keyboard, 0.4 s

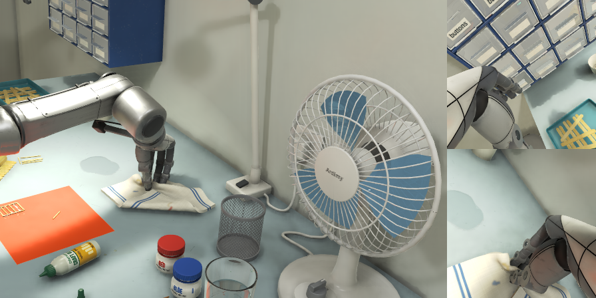R -103 598 1031, 0 100 2, 25 -2 97, 3, tips 16 34 135, 26 53 135, 7 54 137, -11 52 132. L -572 347 1516, 0 100 0, -79 0 -61, 104, tips 9 10 133, 25 -112 135, 7 -113 135, -11 -113 131. Camera 618, 4 44 90, 100 -9 0

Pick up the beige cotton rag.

R> a29 r15 w27 x3 thumb 4 36 -19 index -7 -20 -11 middle -1 -10 -7
